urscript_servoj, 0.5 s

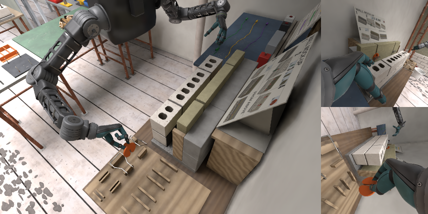R joints -10 64 10 96 115 -62 -129, 510 -437 981, 72 12 -68, -17 99 0, 1, tips 15 35 124, 16 57 125, 6 45 62, -10 43 56. L joints -29 34 45 122 103 -86 -5, 323 370 1040, -14 -70 -70, -96 27 -9, 96, tips 15 12 123, 21 -106 124, 4 -106 125, -13 -107 122. Torso joints 400. Base. Camera 905 -542 1672, -50 39 -78, 67 74 -6
servoj([-0.1806, 1.1103, 0.1734, 1.6778, 2.0055, -1.0753, -2.2447]) # right
rq_move(251) # right
set_thumb([0.015, 0.035, 0.124]) # right
set_index([0.016, 0.057, 0.125]) # right
set_middle([0.006, 0.045, 0.062]) # right
set_ring([-0.010, 0.043, 0.056]) # right
servoj([-0.5074, 0.5995, 0.7933, 2.1263, 1.7959, -1.4938, -0.0871]) # left
rq_move(0) # left
set_thumb([0.015, 0.012, 0.123]) # left
set_index([0.021, -0.106, 0.124]) # left
set_middle([0.004, -0.106, 0.125]) # left
set_ring([-0.013, -0.107, 0.122]) # left
set_torso([0.400])
set_base([0.000, 0.000, 0.0000])

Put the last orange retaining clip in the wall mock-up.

servoj([-0.1183, 1.2055, 0.0914, 1.9679, 1.9081, -0.8973, -1.9200]) # right
rq_move(254) # right
set_thumb([0.018, 0.061, 0.113]) # right
set_index([0.021, 0.033, 0.113]) # right
servoj([-0.5074, 0.5983, 0.7906, 2.1242, 1.7939, -1.4925, -0.0910]) # left
set_torso([0.401])
